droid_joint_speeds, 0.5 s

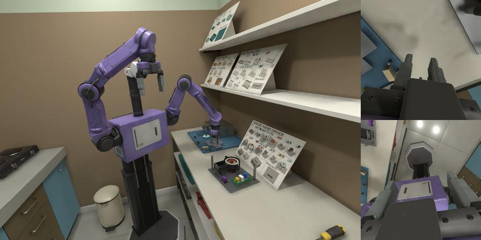R joints 169 8 52 60 59 -164 118, 351 -74 598, 0 0 -100, 0 -100 0, 94. L joints 155 2 -40 129 37 -38 -35, 327 449 118, 1 0 -100, 29 -96 1, 32. Torso joints 785. Base. Camera 975 -497 682, -70 65 -30, 70 71 -8

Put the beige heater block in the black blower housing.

[0.00, 0.00, 0.00, 0.00, 0.00, 0.00, 0.00, 0.00, 0.16, 0.24, -0.56, 0.27, -0.05, 0.27, -0.16, 0.69, 0.000, 0.000, 0.000, 0.000]
